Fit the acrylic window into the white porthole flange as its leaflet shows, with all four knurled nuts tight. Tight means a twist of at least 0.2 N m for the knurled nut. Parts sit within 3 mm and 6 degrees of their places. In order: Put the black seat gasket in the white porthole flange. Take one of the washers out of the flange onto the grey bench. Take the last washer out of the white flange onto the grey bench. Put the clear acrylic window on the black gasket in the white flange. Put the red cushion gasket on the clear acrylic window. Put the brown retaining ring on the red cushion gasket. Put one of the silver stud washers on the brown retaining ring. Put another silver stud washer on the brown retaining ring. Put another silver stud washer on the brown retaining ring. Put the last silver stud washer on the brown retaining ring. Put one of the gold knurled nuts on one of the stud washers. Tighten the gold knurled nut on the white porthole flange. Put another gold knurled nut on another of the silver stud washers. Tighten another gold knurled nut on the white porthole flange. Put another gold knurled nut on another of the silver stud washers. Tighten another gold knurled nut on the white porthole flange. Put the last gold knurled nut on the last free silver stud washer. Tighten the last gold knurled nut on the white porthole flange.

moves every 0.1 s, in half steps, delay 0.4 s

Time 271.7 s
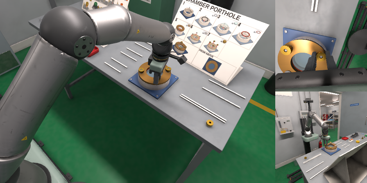C549 R522641386500600500443500418024e464547327

R500502502500602500500
R500502502500602500500
R500502502500602500500
R502502502500602498500
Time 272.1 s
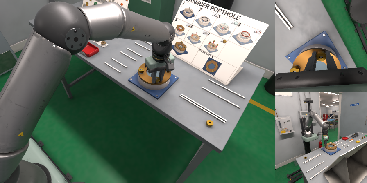C549 R521641386500600500402500482024e460547331

R502502502500602498500e476508526
R502502502500602500500
R502502502500602500500
R502502502500602498500
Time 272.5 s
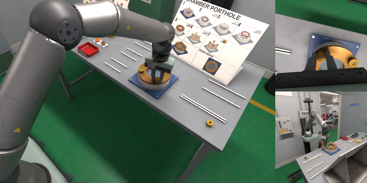C549 R521641386500600500417500556024e456547335

R502502502500596498500
R502502502500572500500
R502502502500546500500
R502502500500534498500
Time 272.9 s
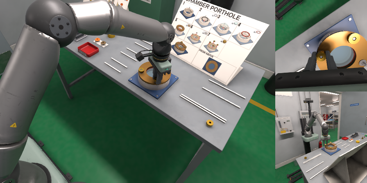C549 R521641387500600500491500600024e451549340

R502502500500534498500
R502502500500534500500
R502502500500532500500
R502502500500532500500
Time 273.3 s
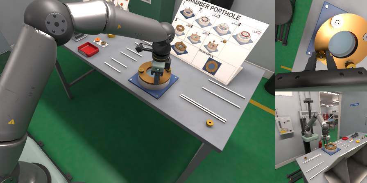C549 R521641387500600500532500595024e449550342

R502502500500534500500
R502502500500534500500
R502502500500534500500
R502502500500536498500
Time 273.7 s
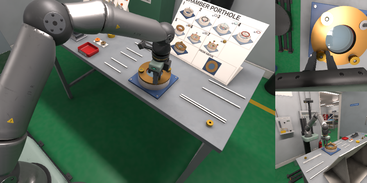C549 R521641387500600500552500585024e448551344

R500502502500536498500
R500502502500534500500e490508512
R500502502502534500500
R500502502502534500500
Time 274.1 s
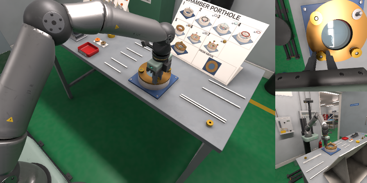C549 R522641386500600500571500570025e447552345

R500502502500534500500
R500500502500532500500
R500500500500530500500
R502500500500520500500
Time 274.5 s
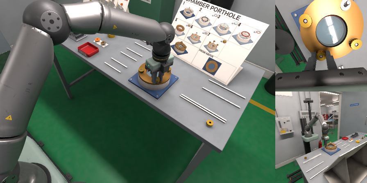C549 R521641387500600500587500549025e445553347

hold
hold
R500500500500514500500
R500500500500524500500
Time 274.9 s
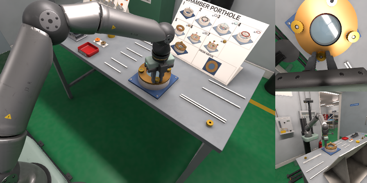C549 R521641387500600500596500529024e445554348

R500500500500528500500
R500500500500528500500
R500500500500528500500
R502500500500526500500
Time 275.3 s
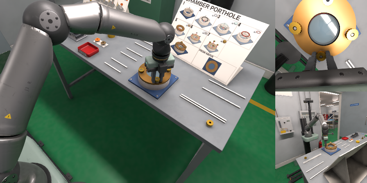C549 R521641387500600500598500522025e444554349

R502502500500516500500
hold
hold
R500502500500500498514
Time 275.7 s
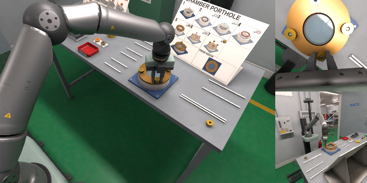C549 R521641387500600500600500502025e444555350

R500502500500500498510
hold
hold
R500494500
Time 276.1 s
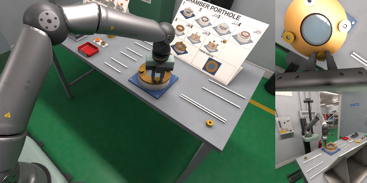C549 R521641387500600500600500497025e443555350

R500474500
R506454497500494500500
R523460480500476502505
R542478462500456500500
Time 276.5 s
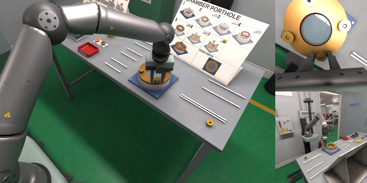C549 R521641387501600500600499497035e443555350

R551492453500446500497
R553496453500442500500
R553498453500442500500
R553500453500444500500e541506479
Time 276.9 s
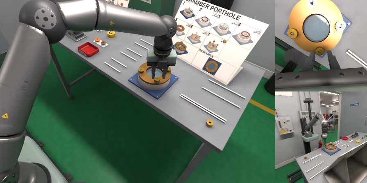C549 R526633382500600500599500515040e446552346

R553500453500444500500
R553500455500444500500
R553500453500444500500
R553500453500442500500
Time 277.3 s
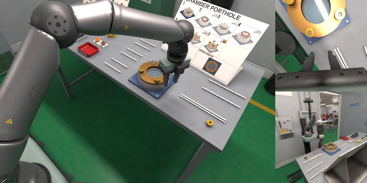C549 R538633372500600500583500556037e456552340

R553502453500442500500
R553500453500444500500
R553500453500444500500
R553500453500442500500
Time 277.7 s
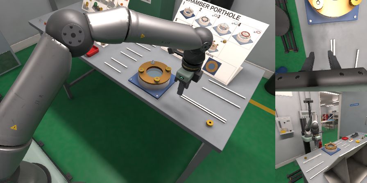C549 R549633361500600500551500586037e466554333

R553500453500442500500
R551504455500444500500
R546518458500450498500
R537534465500460498500
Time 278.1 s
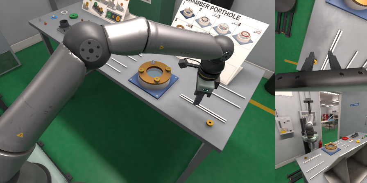C549 R560633352500600500516500599037e476557326

R523540480500476500500
R511540492500490500500
R504526497
hold
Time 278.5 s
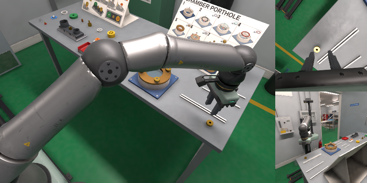C549 R571637341500600500473500596037e484563320

hold
hold
R502520502500492500500
R504540501500486500500
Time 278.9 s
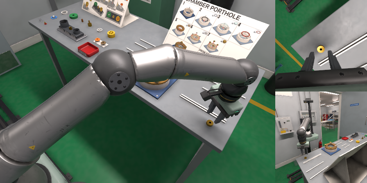C549 R572642340500600500468500595037e486566319

R504542501500490500500
R500534500500494500500
R500526500500496500500
R500522500500498500500
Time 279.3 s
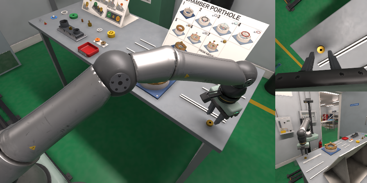C549 R573647340500600500463500593037e487567319

R500516500
R500512500
R500510500
R500508500
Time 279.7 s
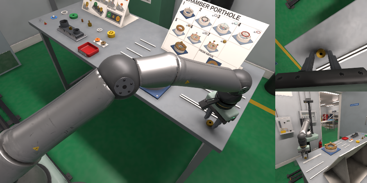C549 R573653340500600500460500592037e488570320

hold
hold
R500500500500500500475
hold
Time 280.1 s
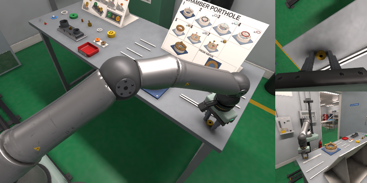C549 R573655340500600500460500592037e488571320

hold
hold
hold
hold
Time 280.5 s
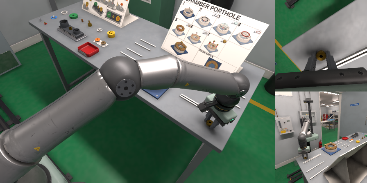C549 R573655340500600500460500592025e488571320

R500474500
R500444502
R496418503500496500500
R491410510500486500500
R478416528500466500500e477468506
R465436546500446500500
R459466558500434500500
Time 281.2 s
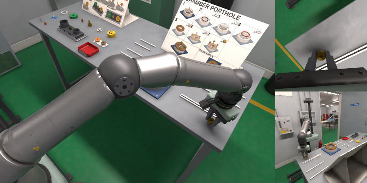C549 R573647340500600500460500592025e487567319

R457488558500428500500
R455498560498428500500
R454500563498428500500
R454500563500426500500
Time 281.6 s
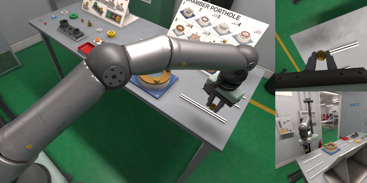C549 R567631348501600500434500575025e481559321

R456500562500426500500
R453500561500428500500
R453500561500428500500
R454498563500426500500
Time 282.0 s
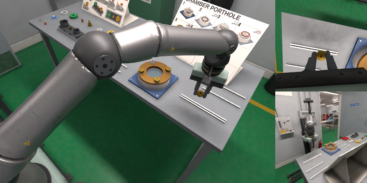C549 R556631363500600500402500521025e476556324

R456500562500426500500
R456500562500428502500
R454500563500428502500
R453500561500426500500
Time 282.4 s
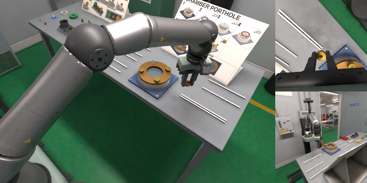C549 R548630375501600500404500472025e473555327

R455500560500426500500
R456500562502428500500
R456500562502428500500
R453498561500426500500
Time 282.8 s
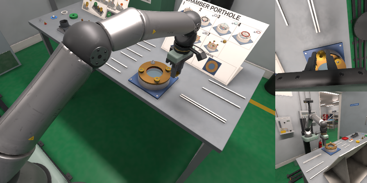C549 R538631389500600500434500425025e471556331

R453500561500426500500e485520533
R456500562500428500500e485524533
R459502558500434500500
R470512541502450500500
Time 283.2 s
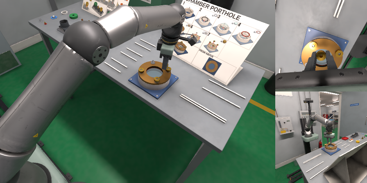C549 R528630403500600500484500401025e469559336

R482520523502470500500
R491514510500486500500
R499506504
hold
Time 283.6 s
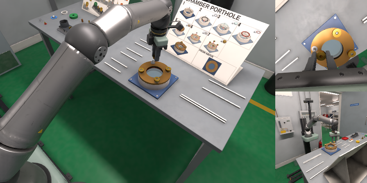C549 R519631416500600500536500407025e467564342

hold
R507506503
R511512504
R509516505
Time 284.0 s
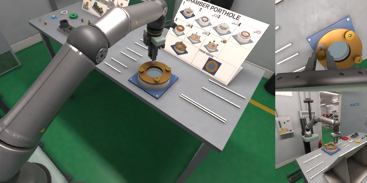C549 R517634418500600500545500411025e467566343

R504514501
R502510500
R500508500
R500508500
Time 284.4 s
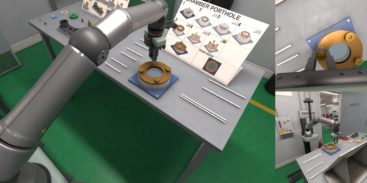C549 R519635418500600500545500411025e468569344

R500512500
R500512500
R500510500
hold
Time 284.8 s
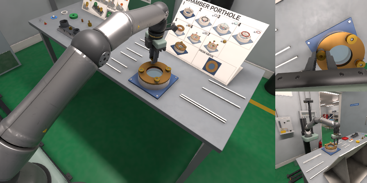C549 R519638419500600500545500411025e468569344

hold
R502500502500512500500
R502500502500532500500
R502500502500564500500
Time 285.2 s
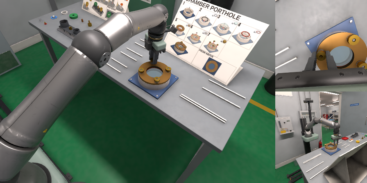C549 R519640418500600500545500410025e468569344

R502500502500592500500
R502500502500604498500
R502500500500606498500
R502500500500606500500
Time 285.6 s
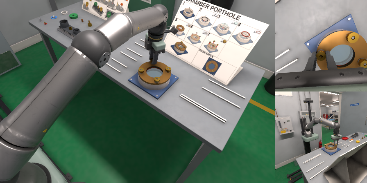C549 R519640418500600500528500404025e468570345

R502500500500606500500
R502500500500606500500
R502500500500606500500
R502500500500606500500
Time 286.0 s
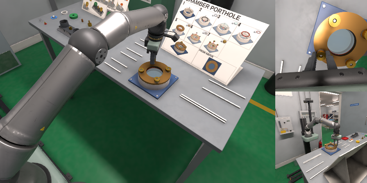C549 R519640419500600500453500412025e465569347

R500500500500606500500
R500500500500606500500
R500502500500606500500
R500502500500606500500
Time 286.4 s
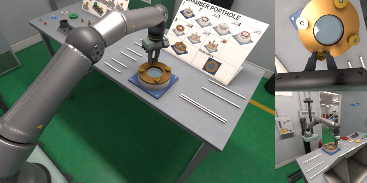C549 R519640419500600500404500473024e463569349

R500502500500606500500
R500502500500606500500
R500502500500606500500e484506513
R500502500500606500500
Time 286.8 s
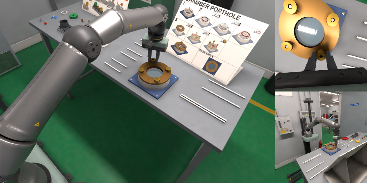C549 R519640419500600500414500552024e460570351

R500502500500606500500
R500502500500604500500
R500502500500604500500
R500502500500606500500
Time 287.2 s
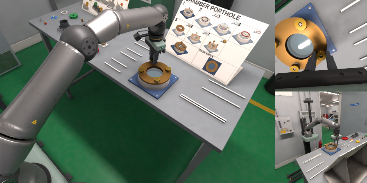C549 R519640419500600500479500598024e458571353

R500502500502606500500
R500502500502606500500
R500502502500606500500
R500502502500606500500
